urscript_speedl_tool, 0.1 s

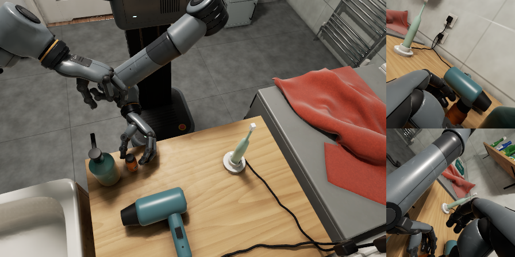R -180 485 361, 14 94 -31, 99 -11 12, 51, tips 16 13 124, 27 80 124, 6 80 125, -13 40 67. L -127 654 286, -25 36 -90, -96 4 29, 42, tips 17 -15 123, 26 -75 125, 6 -74 125, -15 -69 121. Camera 699, 6 85 51, 100 -8 0

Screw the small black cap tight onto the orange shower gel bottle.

speedl(in_tool([0.000, 0.000, 0.000, 0.00, 0.00, 0.00]), a=5) # right
rq_move(121) # right
set_thumb([0.000, 0.000, 0.000]) # right
set_index([0.000, 0.000, 0.000]) # right
set_middle([0.000, 0.000, 0.000]) # right
set_ring([0.000, 0.000, 0.000]) # right
speedl(in_tool([-0.006, -0.009, -0.140, 0.00, 0.00, 0.00]), a=5) # left
rq_move(79) # left
set_thumb([0.001, 0.013, -0.002]) # left
set_index([0.002, -0.018, -0.001]) # left
set_middle([0.000, -0.020, -0.002]) # left
set_ring([-0.001, -0.027, 0.000]) # left
